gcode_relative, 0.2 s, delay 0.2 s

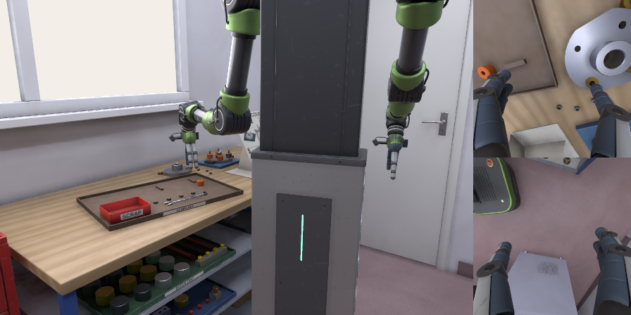R 600 -220 45, 0 0 -100, 100 0 0, 126, tips 0 -75 146, 12 74 147, -12 74 147. L 393 588 61, -11 -9 -99, 78 61 -14, 125, tips 0 71 146, 12 -71 147, -12 -71 147. Base. Camera -929 -129 436, 91 35 -23, 35 -94 -1

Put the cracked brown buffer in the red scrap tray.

T1 G91 G1 X-0.3 Y-0.3 Z0.1
T2 G91 G1 X0.5 Y-0.1 Z1.3 A0.0 B0.0 C0.0 S125.9
